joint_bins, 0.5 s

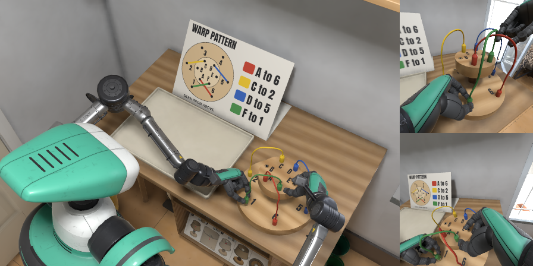R joints 69 77 -35 94 -65 68 -161, 549 -309 210, -11 66 -74, 99 14 -3, 15, tips 15 26 125, 15 68 126, 6 43 74, -10 40 66, -21 39 60. L joints 114 11 -106 108 40 -56 136, 483 -195 77, 6 -62 -78, -100 -5 -3, 2, tips 17 -35 124, 16 -59 125, 7 -45 62, -10 -43 56, -22 -42 51. Torso joints 156. Base. Camera -52 -639 1356, 38 45 -80, 72 -69 -5

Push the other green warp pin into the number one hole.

128 128 128 128 128 128 128 40 128 128 128 128 128 128 128 128 128 128 128 128 128 128 128 125 128 126 127 124 128 129 0 128 118 123 130 139 122 128 128 128 128 128 128 128 128 128 128 128 128 128
